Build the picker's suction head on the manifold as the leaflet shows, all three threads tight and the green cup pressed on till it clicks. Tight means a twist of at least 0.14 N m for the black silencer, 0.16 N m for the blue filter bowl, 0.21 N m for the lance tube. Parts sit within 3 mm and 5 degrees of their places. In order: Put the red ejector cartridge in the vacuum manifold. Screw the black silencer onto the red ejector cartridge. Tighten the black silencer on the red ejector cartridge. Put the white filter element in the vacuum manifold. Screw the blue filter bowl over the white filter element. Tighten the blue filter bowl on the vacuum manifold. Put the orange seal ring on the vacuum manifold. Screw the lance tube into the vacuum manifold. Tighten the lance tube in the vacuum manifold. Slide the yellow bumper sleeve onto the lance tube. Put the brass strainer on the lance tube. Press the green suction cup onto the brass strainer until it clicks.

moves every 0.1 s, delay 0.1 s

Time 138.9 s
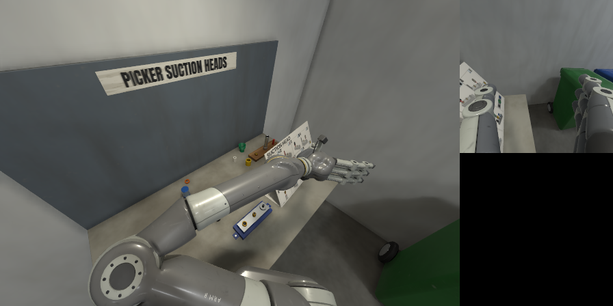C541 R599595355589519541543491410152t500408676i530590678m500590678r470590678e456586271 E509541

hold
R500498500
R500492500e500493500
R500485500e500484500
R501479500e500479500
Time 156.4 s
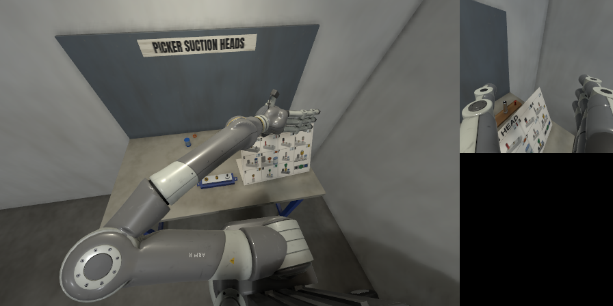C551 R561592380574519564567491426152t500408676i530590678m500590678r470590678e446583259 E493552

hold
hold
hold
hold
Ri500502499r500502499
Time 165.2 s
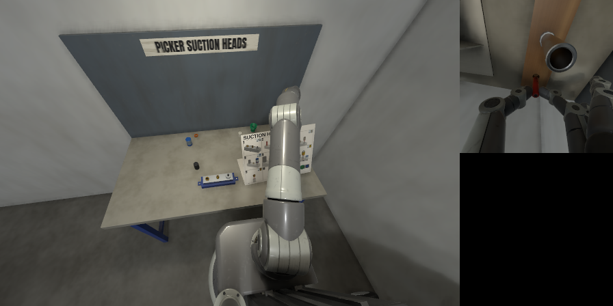C551 R600682451522597507467500595009t500481675i530607670m500514678r470602673e550586359 E493552

R499494499i500495503r500494503
R496484497499499500500i500494503
R490473493498496500500e489481494
R482466489497493500500
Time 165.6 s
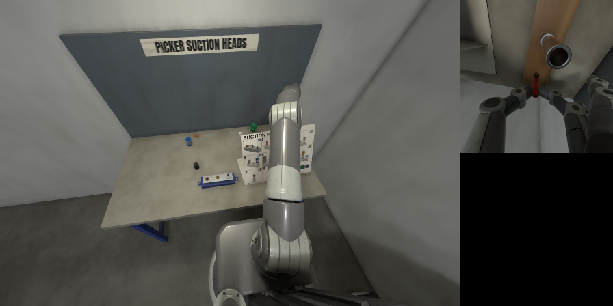C551 R599678450522597507466501594009t500482675i530601674m500514678r470595676e549584358 E493552

R473463485495490499500i500496502
R465462482493487499500
R458463481492484500500
R453466481492483501500
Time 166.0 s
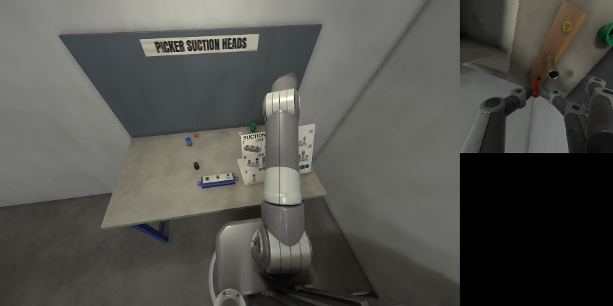C551 R586661443522598504450508586009t500482675i530597675m500514678r470595676e541570352 E493552

R450470482493483501500
R447474483494482501500
R445478482494481502500
R445481482495481502500
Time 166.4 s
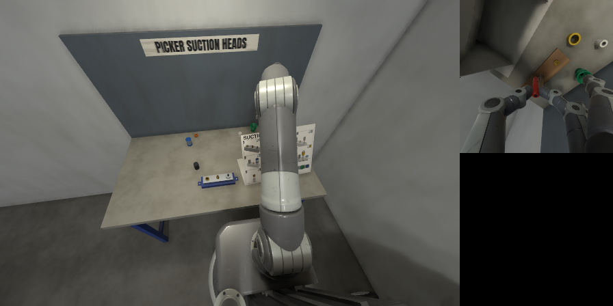C551 R564649435520598501428514568009t500482675i530597676m500514678r470595676e532556343 E493552

R444483482496480502500
R443485481496480503500
R444488480496480503500
R444490478497480503500
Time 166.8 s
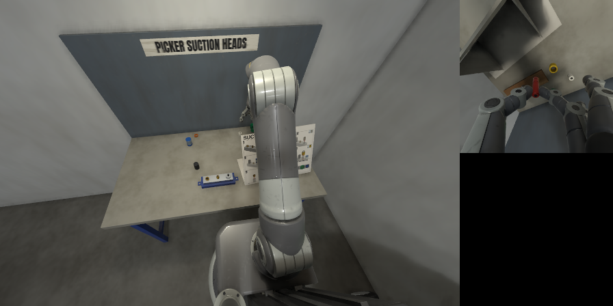C551 R539642427516599501410514542009t500482675i530597676m500514678r470595676e525546333 E493552

R445492476498480503500e487485477
R445494474498480503500
R447497472499479503500
R450500469500479504500
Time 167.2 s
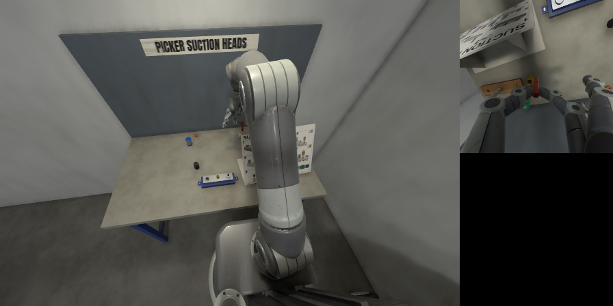C551 R518639418512599503402511516009t500482675i530597676m500514678r470595676e520539323 E493552

R453504464500480504500
R456508460501481504500
R460512457502482505500
R464515454502482505500
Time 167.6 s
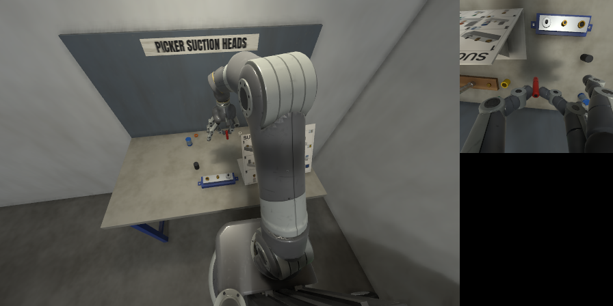C551 R494641400504600508402505481009t500482675i530597676m500514678r470595676e519532311 E493552

R468519453503482505500
R470523453503483505500
R474526453503485505500
R478528455503486505500
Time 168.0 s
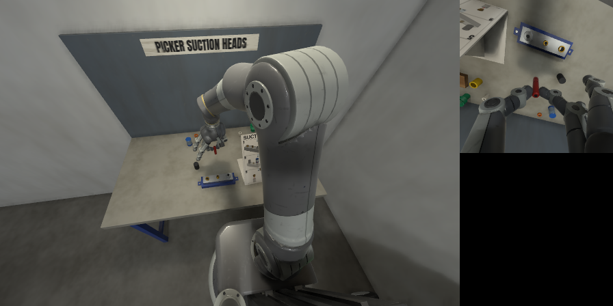C551 R480651379495599512410501456009t500482675i530597676m500514678r470595676e521527299 E493552

R481530459503488504500
R485531466503490503500
R489529474503492503500
R493527481502494502500
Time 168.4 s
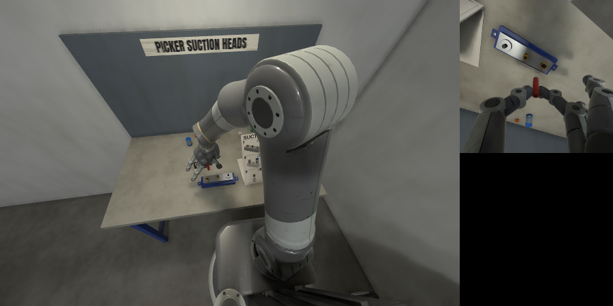C551 R472664362487598516419499441009t500482675i530597676m500514678r470595676e521526295 E493552

R496523488501496502500
R498518494
R500512498
R500506499
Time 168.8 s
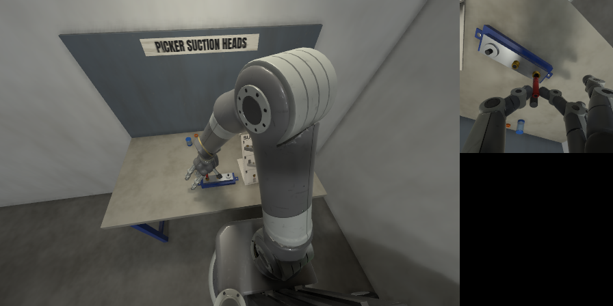C551 R470673358484597517422498437009t500482675i530597676m500514678r470595676e518527298 E493552

hold
hold
hold
R500502501
R499504501
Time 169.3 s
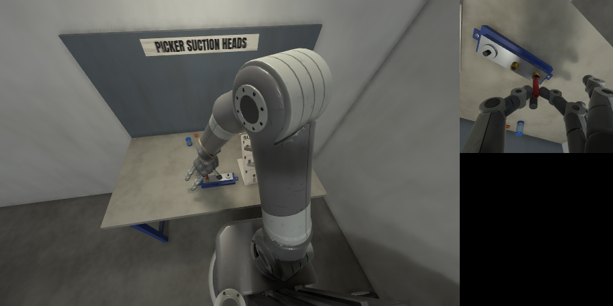C551 R470674357484597517422498437009t500482675i530597676m500514678r470595676e518528299 E493552

R499505501
R500505500
R500506500
R500507500
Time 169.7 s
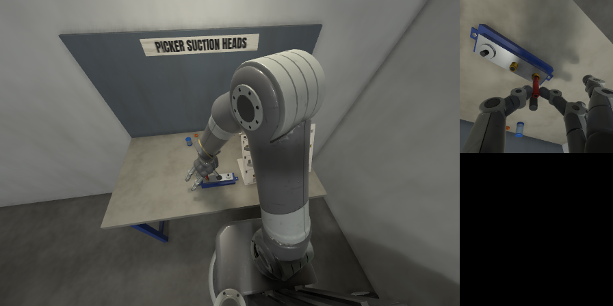C551 R470676358484597517422498437009t500482675i530597676m500514678r470595676e517529301 E493552

R500510500
R501512499
R501513500
R500511500
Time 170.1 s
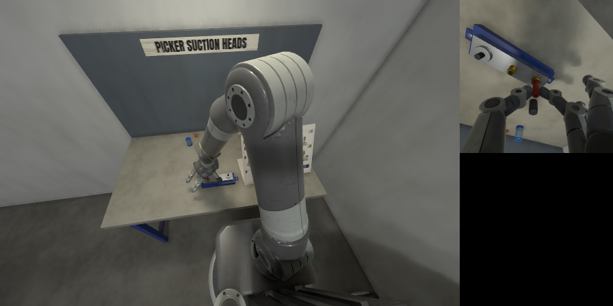C551 R470681358484597516422498437009t500482675i530597676m500514678r470595676e515530304 E493552

R500509500
R500505500
R500503500
R500502500
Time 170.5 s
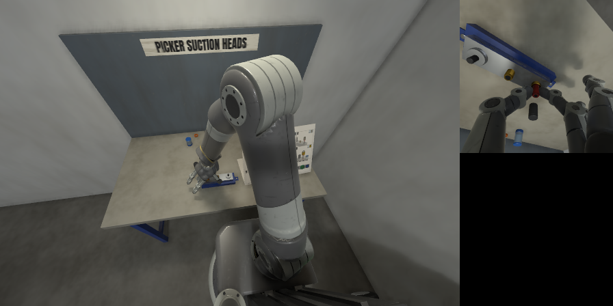C551 R470684358484597517422498437009t500482675i530597676m500514678r470595676e513532307 E493552

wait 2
Rt500505498i500499500m500492497
Rt500502499m500497499
Rt500499500i500501500m500501500
Rt500498500i500501500m500502500
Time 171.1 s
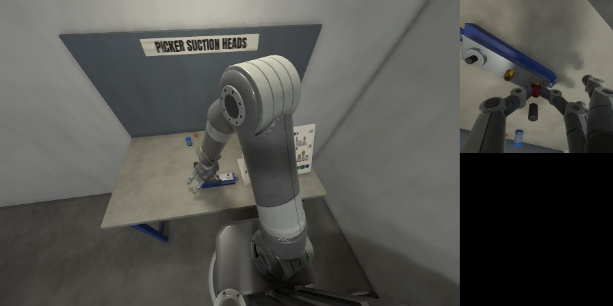C551 R470685358484597517422498437010t500481676i530596676m500515678r470595676e512533308 E493552

Rt500497500m500503500
Rt500495500m500504500
Rt500488500i500513492m500513500r500514492
Rt500481500i500516490m500520500r500519489
Rt500485500i500516490r500520488
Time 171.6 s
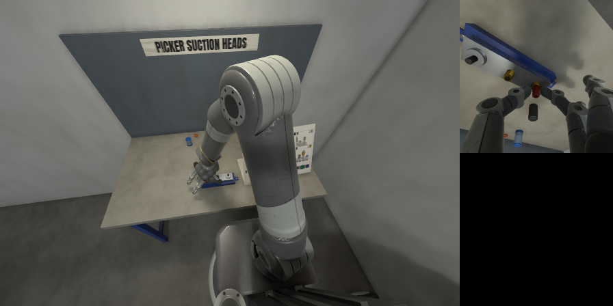C551 R470685358484597517422498437021t500476676i530599675m500520678r470597675e512533308 E493552

Ri500515489r500517488
Ri500512491r500511491
Ri500509493r500507494
Ri500505496r500504497
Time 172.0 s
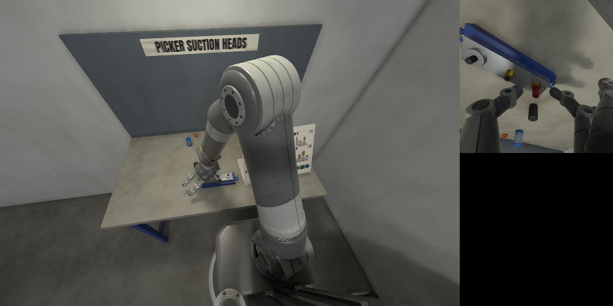C551 R470685358484597517422498437052t500461676i530617663m500537678r470619662e512533308 E493552

hold
Rr500501499
hold
hold
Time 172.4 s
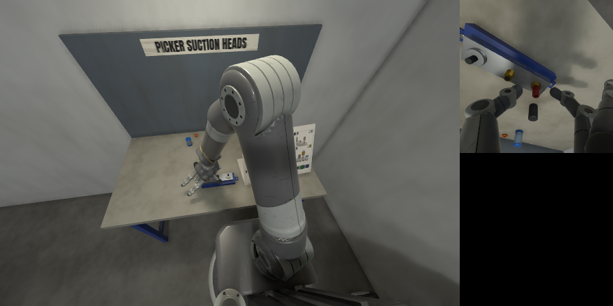C551 R470685358484597517422498437053t500461676i530624657m500537678r470625657e512533308 E493552

R500490500r500503497
R498480503500498499500r500505496
R490478513499490496500e500497495
R480483526498481493500r500503497
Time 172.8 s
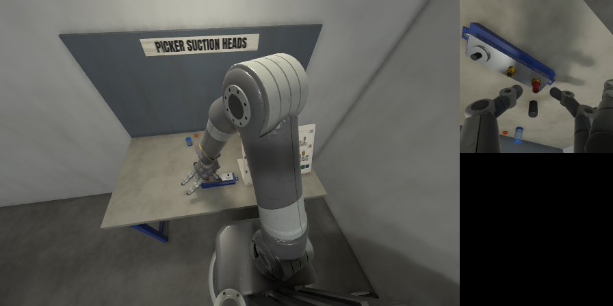C551 R469682358484597517422498437053t500461676i530624657m500537678r470621660e514531305 E493552

R473490534496475491500
R472494537496473490500
R474497535496475492500
R476500531496478494500
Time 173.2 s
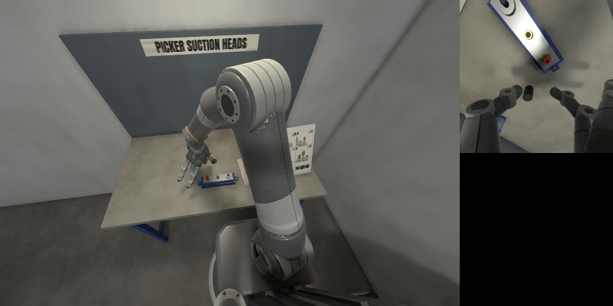C551 R459675371493599508450503413053t500461676i530624657m500537678r470625656e510536314 E493552

R480504525496481495500
R485507520497485496500
R491511512499492498500
R497512504500497500500
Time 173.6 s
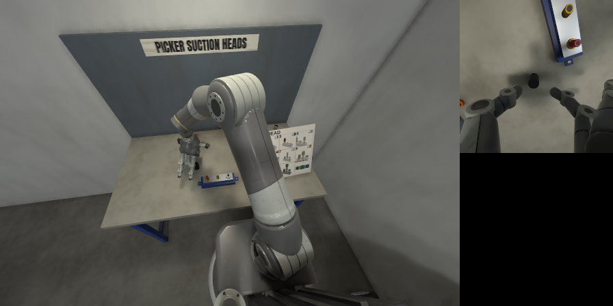C551 R450677383500600500478500402053t500461676i530624657m500537678r470625656e504547326 E493552

R500508500
R500503500
hold
hold
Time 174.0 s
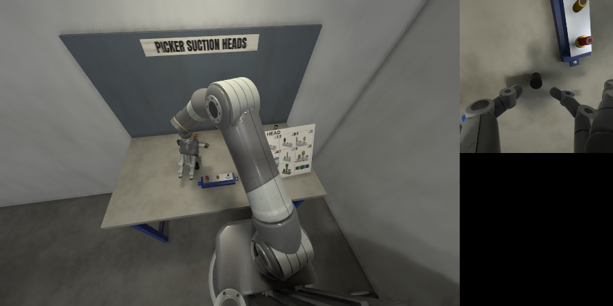C551 R449681384500600500481500402053t500461676i530624657m500537678r470625656e502550328 E493552

hold
R500504500
R500509500
R500514500
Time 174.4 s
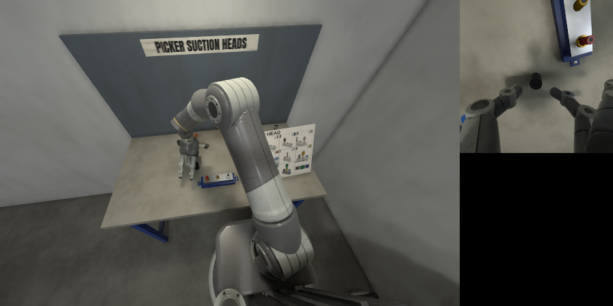C551 R449682384500600500481500402053t500461676i530624657m500537678r470625656e502550329 E493552

R501516500
R501516500
R500514500
R500511500
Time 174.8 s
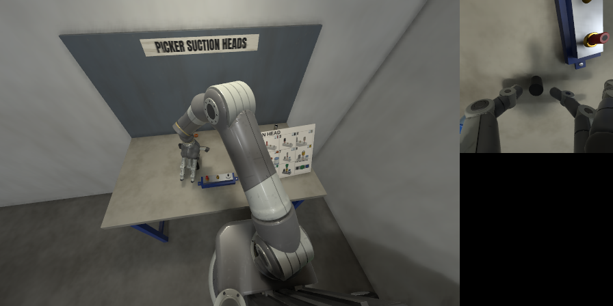C551 R449689384500600500481500402053t500461676i530624657m500537678r470625656e501553331 E493552

R500507500
hold
R500502499
R500501500
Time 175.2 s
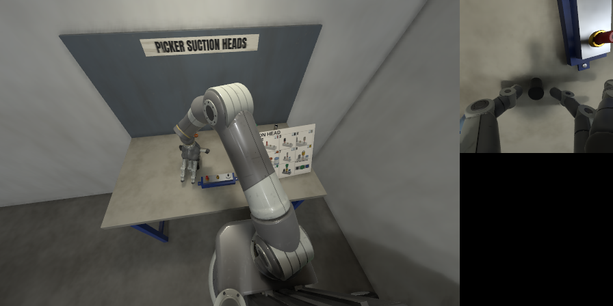C551 R449691384500600500481500402053t500461676i530624657m500537678r470625656e500555332 E493552

hold
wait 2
Rt500505500m500495500
hold
Rt500505500m500495500
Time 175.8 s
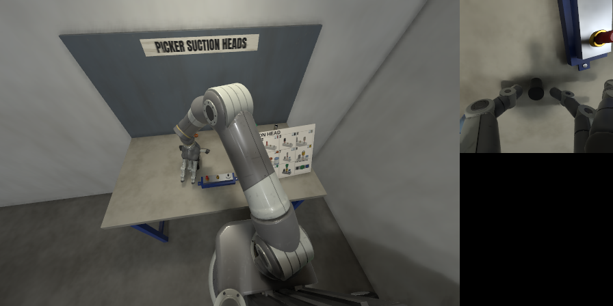C551 R449692384500600500481500402052t500461676i530624657m500537678r470625656e500555332 E493552

Rt500505500m500495500
Rt500505500m500495500
Rt500505500m500495500
Rt500505500m500495500
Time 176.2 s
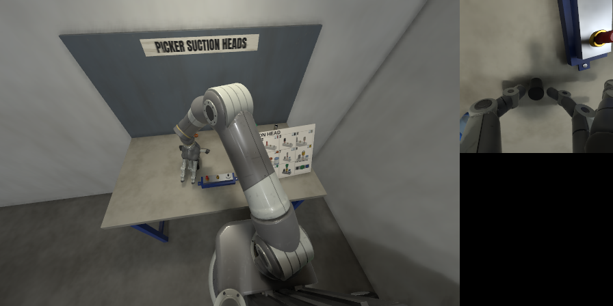C551 R449692384500600500481500402039t500467676i530624657m500530678r470625656e500555332 E493552

Rt500505500m500495500
Rt500505500m500495500
Rt500505500m500495500
Rt500501500m500499500
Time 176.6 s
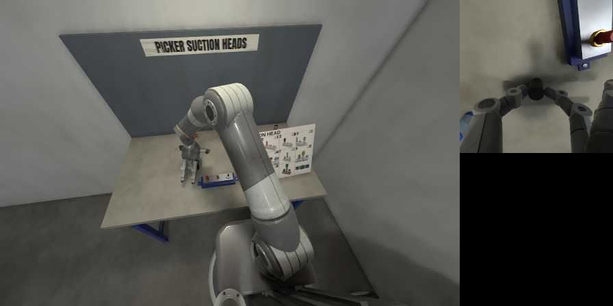C551 R449692384500600500481500402028t500473676i530624657m500524678r470625656e500555332 E493552

Rt500503499i500498501m500494498r500497502
Rt500506498i500494505m500488496r500493506
Rt500509497i500493506m500485495r500493506
R501499499i500492506r500492506
R501497499t500510497i500492506m500486495r500492506
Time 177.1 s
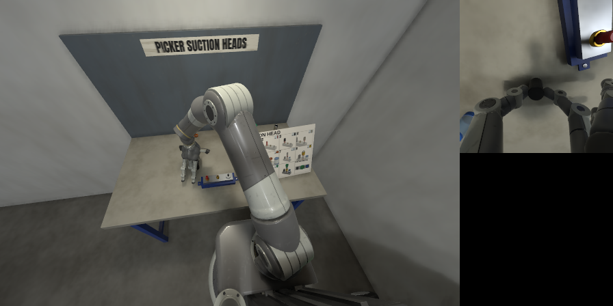C551 R449692384500600500481500402025t500474676i530620661m500522678r470620661e500555332 E493552

R500494500i500492506r500492506
R500492500i500492505r500492505
R500492500i500492505r500492505
R500493500i500492505r500492505
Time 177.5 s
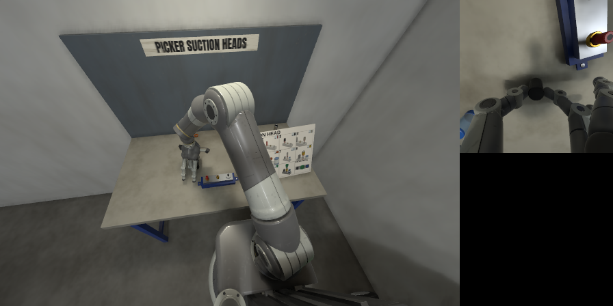C551 R449690384500600500481500402025t500474676i530610668m500522678r470610668e501554332 E493552

R500495501i500492505r500492505
R500497501i500492504r500492504
hold
Rr500495502
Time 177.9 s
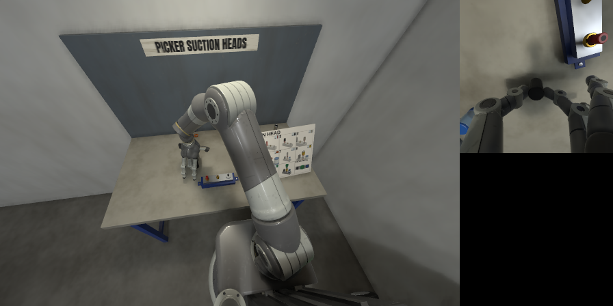C551 R449687384500600500481500402025t500474676i530600674m500522678r470600674e501553331 E493552

Ri500497501r500496502
hold
hold
R503490497500498500500
R506481493500496500500
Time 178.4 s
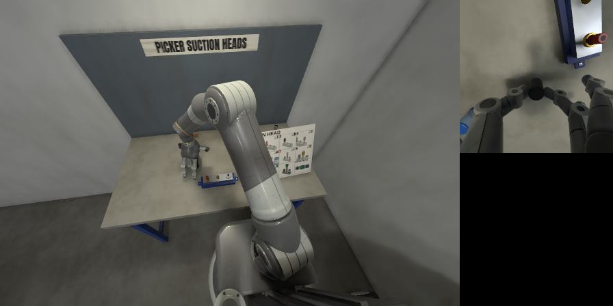C551 R449687384500600500481500402025t500474676i530595676m500522678r470594676e501553331 E493552

R512475485500492500500e511479482
R517474477500487500500
R521473471500483500500
R525473467499481499500
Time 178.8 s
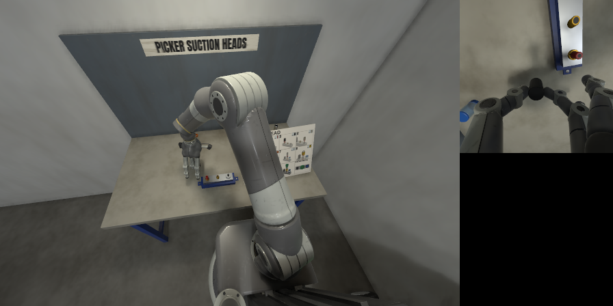C551 R454677378500600500493500400025t500474676i530595676m500522678r470594677e507544323 E493552

R525478468499481499500
R523485471499483499500
R520493475499486499500
R515501480499489499500
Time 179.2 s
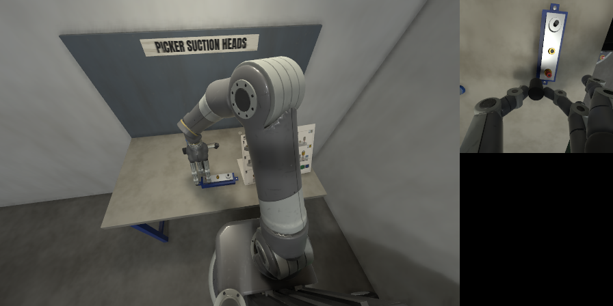C551 R465668364500600501521501402025t500474676i530595676m500522678r470594677e517533312 E493552

R508508488499493500500
R504511495499497500500
R501508499
R500503500
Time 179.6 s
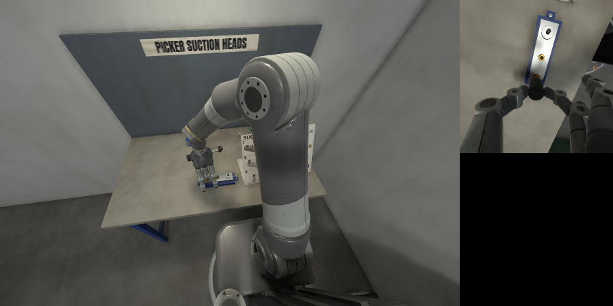C551 R469670358500600500533500405025t500474676i530595676m500522678r470594677e519532309 E493552

hold
hold
R500502501
R500503500
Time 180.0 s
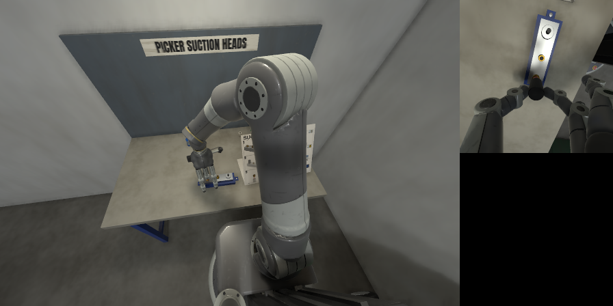C551 R469671358500600500533500405025t500474676i530595676m500522678r470594677e519532310 E493552

R500504500
R500504500
R500505500
R500507500
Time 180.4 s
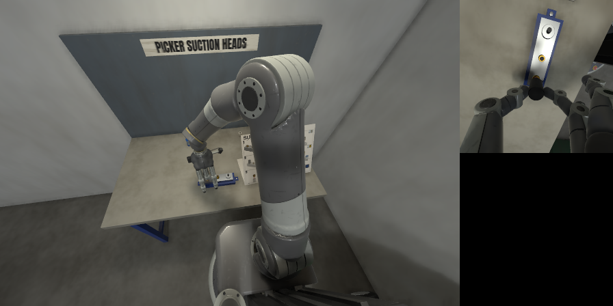C551 R469673358500600500533499405025t500474676i530595676m500522678r470594677e519533311 E493552

R500509500
R500511500
R500511500
R500509499
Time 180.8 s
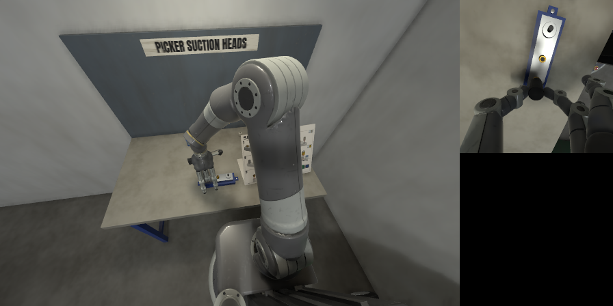C551 R469677358500600500533499405025t500474676i530595676m500522678r470594677e517534314 E493552

R500507499
R500505500
R500503500
R500502500
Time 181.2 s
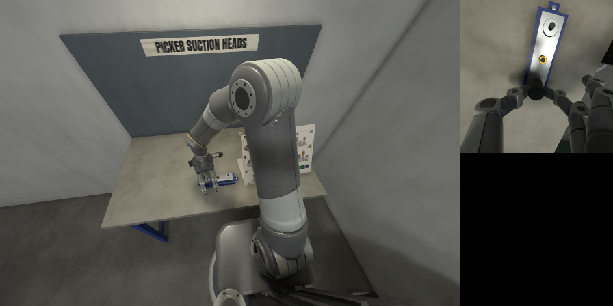C551 R469680358500600500533499405025t500474676i530595676m500522678r470594677e516536316 E493552

hold
hold
R500502500500515500500
R500502500500531500500
R500502500500544500500
